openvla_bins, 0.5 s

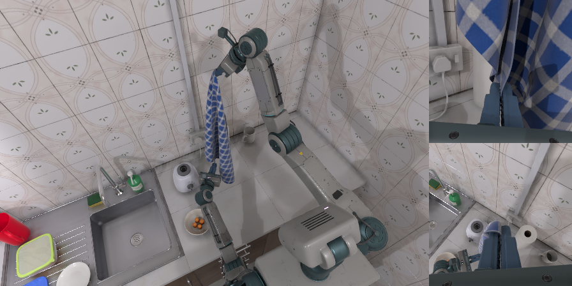R 15 -266 930, -49 17 86, 48 -77 43, 2. L -1 125 1360, 24 -67 70, 97 13 -21, 2. Camera 2236, -8 -63 -77

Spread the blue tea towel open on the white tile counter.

165 113 144 164 116 109 0 101 124 100 126 101 147 1
